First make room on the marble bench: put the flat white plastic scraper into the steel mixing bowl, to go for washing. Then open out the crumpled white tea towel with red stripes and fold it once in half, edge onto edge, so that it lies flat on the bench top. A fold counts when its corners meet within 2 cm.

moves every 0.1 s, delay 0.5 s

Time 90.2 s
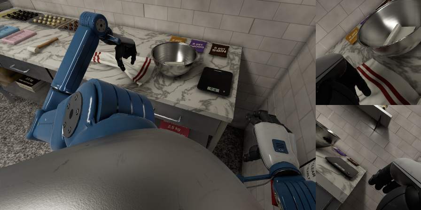C548 R586630329513582556518443580136t521485675i530649677m506649678r482650673l460647646e593649174 L459622440501600499445499417032t521470677i521397678m509438605r486443594l469445584e399622334

L458501534502493502500
L458506534502493502500
L459508534502494501500
L459509534502495501500
L459509534502494502500
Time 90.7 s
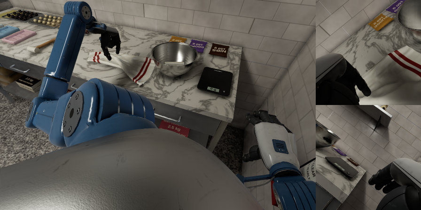C548 R586630329513582556518443580136t521485675i530649677m506649678r482650673l460647646e593649174 L436617459501600498457499410032t521470677i521397678m509438605r486443594l469445584e398614343

L458508534502494502500
L458508534502494502500
L460508533502494502500
L462508532503495502500
L468506527503496502500
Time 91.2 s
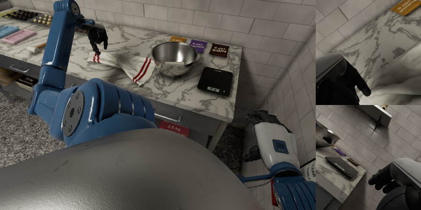C548 R586630329513582556518443580136t521485675i530649677m506649678r482650673l460647646e593649173 L414622478502600498467499406032t521470677i521397678m509438605r486443594l469445584e399606351

L476504518502496503500
L486501510502497503500
hold
L498499499
hold
